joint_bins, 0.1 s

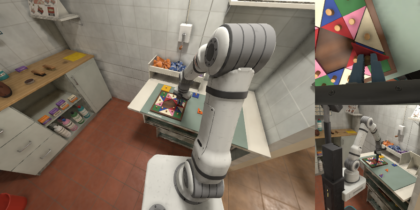R joints -4 21 117 0 42 41, 514 31 90, 0 0 -100, -59 -80 0, 10. Torso joints 455. Base. Camera 1 156 662, 64 5 -76, 8 -100 0

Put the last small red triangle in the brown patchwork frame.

118 133 122 128 129 138 0 128 128 128 128
